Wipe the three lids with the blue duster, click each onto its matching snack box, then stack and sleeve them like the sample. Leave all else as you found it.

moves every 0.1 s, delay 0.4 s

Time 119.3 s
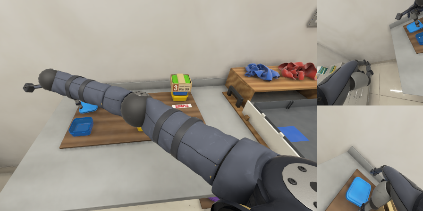C540 R415601386508597522482479596096t515487623i524606624m506606625r490540566l478539559e491563321 L367569278502600497557497418000t533422595i528390622m505460564r490463559l478462555e372561190 E466540

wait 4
R500509502
R500519505e497502496
R501526507e496503495
R501527507e495504493
R501523505
R502515504
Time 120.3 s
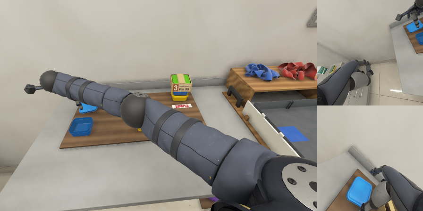C540 R415607388508597523482479596096t515487623i524606624m506606625r490540566l478539559e490564320 L367570278502600497557497418000t533422595i528390622m505460564r490463559l478462555e372561190 E466540

R501508501
hold
hold
hold
R500501500501500500500t501503501i500499500m500498500
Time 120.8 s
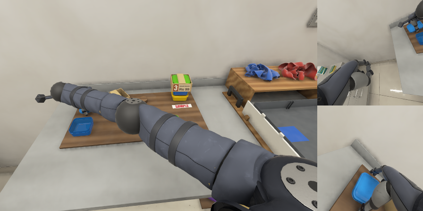C540 R415616390508597522482480596096t515487623i524606624m506606625r490540566l478539559e487566317 L367569278502600497557497418000t533422595i528390622m505460564r490463559l478462555e372561190 E466540

Rt501510502i500495501m500494500
R501501501i500494501
Ri500493500m500494500
Rt500507500i500495500m500494500
Rt500506500i500495500m500494500
Rt500506500i500494500m500494500
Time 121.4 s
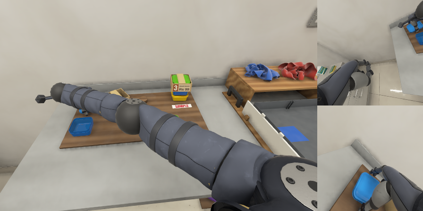C540 R415615390508597523482479596092t515493624i524600625m506601625r490540566l478539559e488566317 L367569278502600497557497418000t533422595i528390622m505460564r490463559l478462555e372561190 E466540

Rt501504501i500498500m500499500
Rt501510502i500496501m500496501r500500499
Rt501516502i499494501m500494500r500500497l501500497
Rt501519501i499492501m500492500
Rt501518501r500500497
